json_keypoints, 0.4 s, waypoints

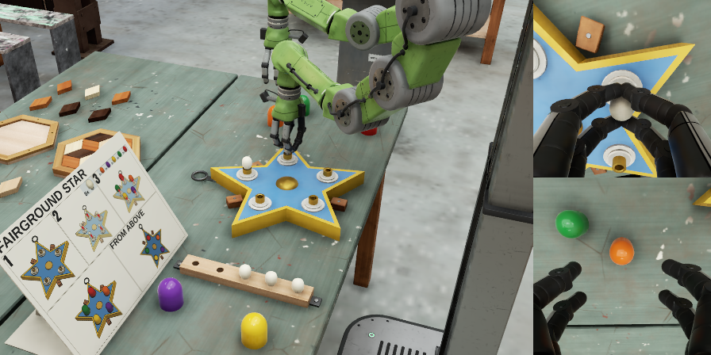R 559 -388 176, 0 0 -100, 0 100 0, 82, tips 18 -49 147, 18 49 147, -18 49 147, -18 -49 147. L 442 -139 91, -1 1 -100, -31 -95 0, 0, tips 19 4 146, 18 -6 146, -18 -5 146, -18 5 146. Base. Camera 30 1187 941, 28 -77 -57, -94 -34 0
{"right": {"points": [559.3, -388.2, 295.8, 559.1, -438.9, 175.7, 559.1, -337.3, 175.8], "thumb": [18.4, -49.0, 146.6], "index": [18.4, 48.6, 146.8], "middle": [-18.4, 48.6, 146.8], "ring": [-18.4, -48.6, 146.8]}, "left": {"points": [442.6, -139.6, 210.8, 438.8, -148.3, 90.7, 445.0, -129.3, 90.8], "thumb": [19.1, 3.8, 145.9], "index": [18.4, -6.2, 146.2], "middle": [-18.4, -5.3, 146.1], "ring": [-18.4, 4.7, 146.4]}, "base": [0.0, 0.0, 0.000]}

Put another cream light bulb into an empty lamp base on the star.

{"right": {"points": [559.1, -388.0, 295.7, 559.0, -438.9, 175.7, 559.0, -336.9, 175.8], "thumb": [18.4, -49.2, 146.6], "index": [18.4, 49.0, 146.8], "middle": [-18.4, 49.0, 146.8], "ring": [-18.4, -49.0, 146.8]}, "left": {"points": [442.8, -139.4, 209.7, 433.7, -143.4, 89.7, 451.3, -133.9, 89.7], "thumb": [18.9, -12.6, 137.1], "index": [18.4, 18.9, 132.2], "middle": [-18.4, 18.3, 133.0], "ring": [-18.4, -20.1, 132.3]}, "base": [-0.2, -0.1, 0.000]}
